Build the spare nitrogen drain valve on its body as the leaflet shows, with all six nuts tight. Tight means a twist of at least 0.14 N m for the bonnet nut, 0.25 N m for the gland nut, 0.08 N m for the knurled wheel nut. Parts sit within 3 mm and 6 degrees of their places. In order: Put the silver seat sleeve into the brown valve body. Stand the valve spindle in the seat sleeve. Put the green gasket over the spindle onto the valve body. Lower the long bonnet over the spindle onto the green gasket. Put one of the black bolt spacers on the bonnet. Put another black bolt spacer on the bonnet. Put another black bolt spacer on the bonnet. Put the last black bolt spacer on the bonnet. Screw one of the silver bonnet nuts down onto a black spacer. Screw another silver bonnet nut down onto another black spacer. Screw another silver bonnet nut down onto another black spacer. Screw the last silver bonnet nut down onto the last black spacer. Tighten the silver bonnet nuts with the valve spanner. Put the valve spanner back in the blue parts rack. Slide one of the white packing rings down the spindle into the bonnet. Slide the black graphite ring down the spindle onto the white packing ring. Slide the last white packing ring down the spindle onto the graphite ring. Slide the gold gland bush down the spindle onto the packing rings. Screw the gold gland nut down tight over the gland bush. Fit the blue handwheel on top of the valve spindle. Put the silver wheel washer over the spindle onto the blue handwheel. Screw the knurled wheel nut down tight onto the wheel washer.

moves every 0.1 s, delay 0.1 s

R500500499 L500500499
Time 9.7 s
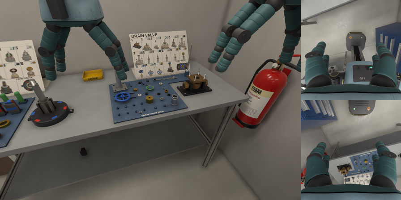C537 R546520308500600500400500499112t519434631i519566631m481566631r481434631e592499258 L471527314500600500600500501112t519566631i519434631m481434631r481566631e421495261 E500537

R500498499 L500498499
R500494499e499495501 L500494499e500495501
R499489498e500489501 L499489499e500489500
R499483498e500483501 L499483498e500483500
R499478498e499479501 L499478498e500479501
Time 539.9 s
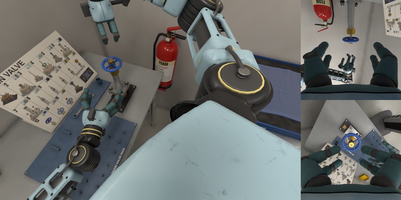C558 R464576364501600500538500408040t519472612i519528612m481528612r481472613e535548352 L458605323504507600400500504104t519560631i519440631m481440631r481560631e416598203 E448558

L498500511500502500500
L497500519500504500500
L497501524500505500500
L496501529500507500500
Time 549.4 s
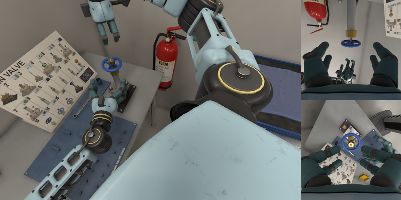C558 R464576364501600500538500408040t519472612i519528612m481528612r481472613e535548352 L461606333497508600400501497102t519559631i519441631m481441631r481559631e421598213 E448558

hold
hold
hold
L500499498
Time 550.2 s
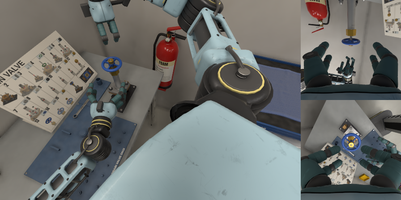C558 R464576364501600500538500408040t519472612i519528612m481528612r481472613e535548352 L461606331497507600400501497102t519559631i519441631m481441631r481559631e421599212 E448558

hold
hold
hold
hold
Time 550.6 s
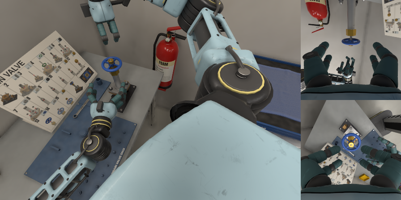C558 R464576364501600500538500408040t519472612i519528612m481528612r481472613e535548352 L461606331497507600400501497102t519559631i519441631m481441631r481559631e421599212 E448558

done
